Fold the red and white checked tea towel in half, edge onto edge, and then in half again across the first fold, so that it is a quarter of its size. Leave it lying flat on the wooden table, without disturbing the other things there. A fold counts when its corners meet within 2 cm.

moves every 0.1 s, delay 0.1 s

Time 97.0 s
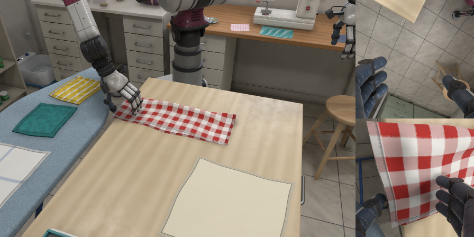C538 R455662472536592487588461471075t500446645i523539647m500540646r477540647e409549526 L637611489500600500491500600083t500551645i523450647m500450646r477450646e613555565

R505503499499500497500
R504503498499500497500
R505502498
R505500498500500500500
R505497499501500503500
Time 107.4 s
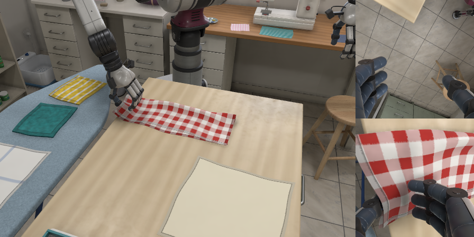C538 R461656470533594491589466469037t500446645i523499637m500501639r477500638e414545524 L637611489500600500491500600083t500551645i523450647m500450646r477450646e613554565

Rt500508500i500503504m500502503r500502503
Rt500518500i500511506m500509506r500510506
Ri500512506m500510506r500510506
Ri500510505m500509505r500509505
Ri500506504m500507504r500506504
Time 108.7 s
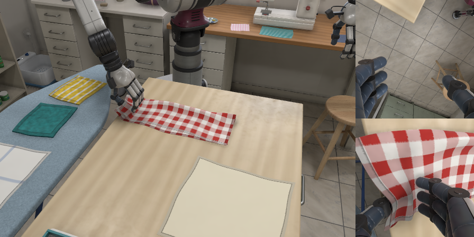C538 R461656470532594491589467470030t500463645i523511646m500511646r477511646e414545524 L637611489500600500491500600083t500551645i523450647m500450646r477450646e613554565

R494505502502500509500
R497505501504500512500
R500505500505500515500
R501504500505500515500
R502504499504500513500
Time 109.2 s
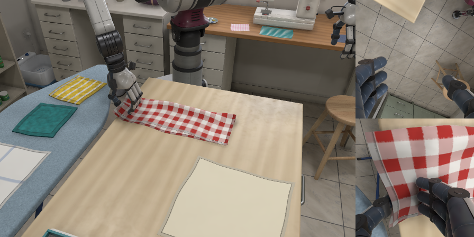C538 R458659471511599496594488469030t500463645i523511646m500511646r477511646e432538517 L637611489500600500491500600083t500551645i523450647m500450646r477450646e613554565

R502503499503500510500
R501502500503500507500
R501501500502500504500
hold
hold
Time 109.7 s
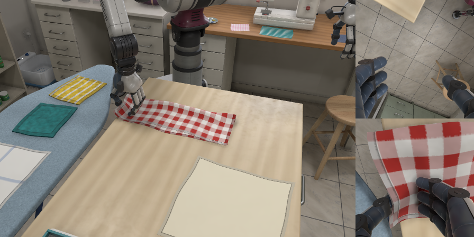C538 R458660471498600501595502468030t500463645i523511646m500511646r477511646e442537513 L637611489500600500491500600083t500551645i523450647m500450646r477450646e613554565

hold
Rt500505500i500495500m500496500r500496501
hold
Rt500505499i500495500m500496500r500496500
R499502501500500500500t500505500i500495500m500495500r500495500
Rt500505500i500495500r500495500
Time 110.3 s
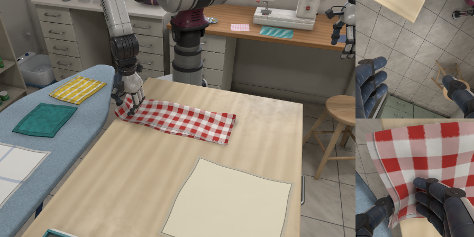C538 R458660471498600501595503468021t500468645i523506647m500507646r477507646e443537513 L637611489500600500491500600083t500551645i523450647m500450646r477450646e613554565

Rt500505500i500495500m500495500
Rt500505500m500495500r500496500
R499501500t500505500
Rt500505500
Rt500505500
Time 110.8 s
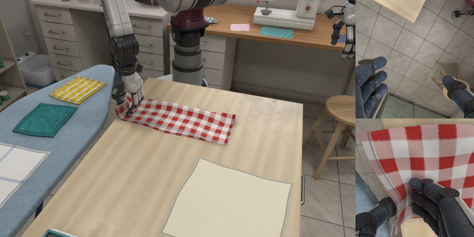C538 R458660471497600501595503468009t500474645i523501647m500501647r477501646e443537513 L637611489500600500491500600083t500551645i523450647m500450646r477450646e613554565

R499502500t500505500
Rt500505500
R499501500t500505500
Rt500505500
Rt500506500
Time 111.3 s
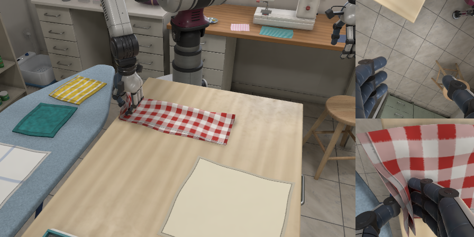C538 R458660471498600501595503468002t500480645i523500647m500500647r477500646e443537513 L637611489500600500491500600083t500551645i523450647m500450646r477450646e613554565

Rt500506500
Rt500502499
Rt500511495i500495498m500494497r500495498
Rt500520491i500490496m500489495r500490496
Rt500526487i500488494m500486493r500488494
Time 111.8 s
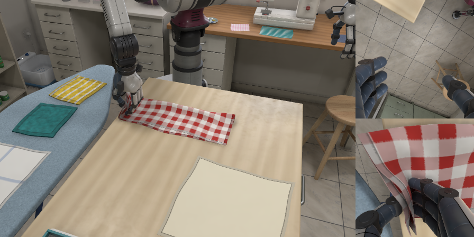C538 R458660471497600501595503468001t500482645i523499646m500501647r477500646e443537513 L637611489500600500491500600083t500551645i523450647m500450646r477450646e613554565

hold
hold
hold
hold
hold
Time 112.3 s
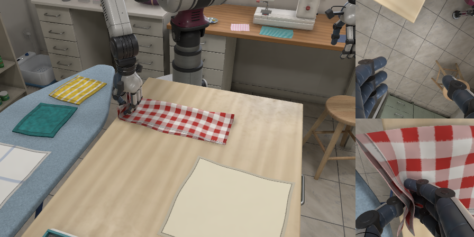C538 R458660471497600501595503468001t500484645i523494644m500502647r477495644e443537513 L637611489500600500491500600083t500551645i523450647m500450646r477450646e613554565

R501498500
R501493500
R503488499500500499500
R505485498
R507483497499500498500
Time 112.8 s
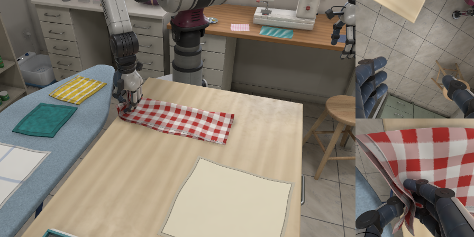C538 R459656471498600501595502468001t500484645i523493644m500503647r477495644e442534515 L637611489500600500491500600083t500551645i523450647m500450646r477450646e613554565

R508484497
R505490499
Rt500523488i500495497
R500500500
hold
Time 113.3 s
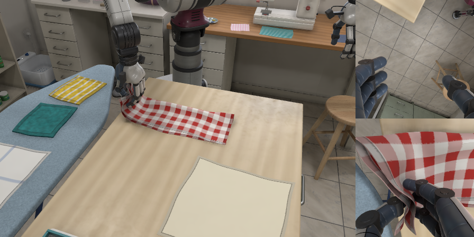C538 R461651470500600500595500468001t500485645i523493643m500503648r477495644e441532517 L637611489500600500491500600083t500551645i523450647m500450646r477450646e613554565

hold
Ri500507501r500506500
Ri500506500
Ri500506500r500506500
Ri500506500r500506500
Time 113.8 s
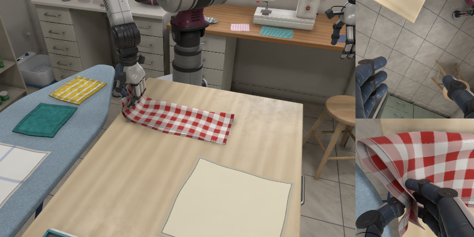C538 R461651470500600500595500468000t500487644i523498644m500504648r477502645e441532517 L637611489500600500491500600083t500551645i523450647m500450646r477450646e613554565

Ri500506500r500506500
Ri500507501r500507500
Ri500508501r500508500
Ri500509501r500508501
Ri500509501r500509501
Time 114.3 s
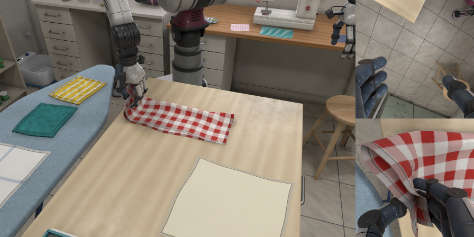C538 R461651470500600500595500468000t500491642i523508644m500507649r477512645e441532517 L637611489500600500491500600083t500551645i523450647m500450646r477450646e613554565

Ri500510502r500510502
Ri500510502r500510501
Ri500510501r500510500
Ri500509500r500509500
Ri500509500r500508500
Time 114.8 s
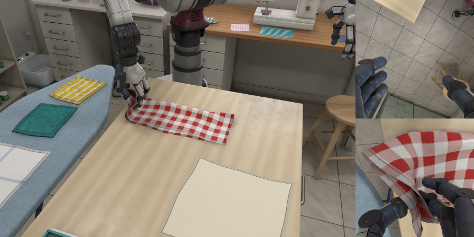C538 R461651470500600500595500468000t500492642i523523646m500508649r477526646e441532517 L637611489500600500491500600083t500551645i523450647m500450646r477450646e613554565

Ri500509500
hold
R500499500
R503493498
R508484497
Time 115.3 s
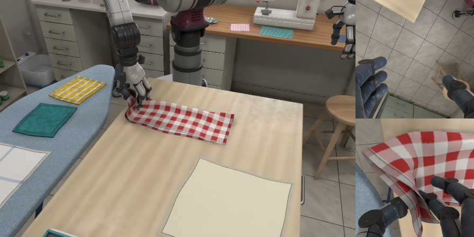C538 R461651470500600500595500468000t500492642i523532646m500508649r477532646e441532518 L637611489500600500491500600083t500551645i523450647m500450646r477450646e613554565

R516475494500501500500
R523470492
R528471489e509494503
R532475487501501501500e510499498
R535481485501502502500
